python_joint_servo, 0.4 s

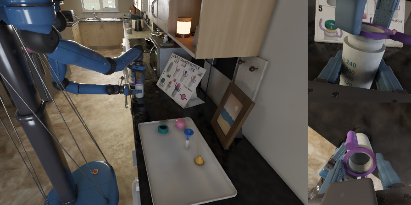R joints -43 50 48 0 -98 1, 532 210 137, -1 0 -100, 68 -74 -1, 64. L joints 6 -16 92 122 -16 56, 535 208 62, 99 -14 -9, -14 -99 0, 60. Torso joints 806. Base. Camera 231 -937 682, 29 80 -53, 94 -34 1
right.servo_j([-0.753, 0.878, 0.833, 0.005, -1.717, 0.010])
right.gripper.move(0.064)
left.servo_j([0.099, -0.275, 1.599, 2.126, -0.278, 0.974])
left.gripper.move(0.060)
torso.move(0.806)
base.move(0.000, 0.000, 0.000)

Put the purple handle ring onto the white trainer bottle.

right.servo_j([-0.752, 0.877, 0.779, 0.006, -1.662, 0.009])
right.gripper.move(0.055)
left.gripper.move(0.051)
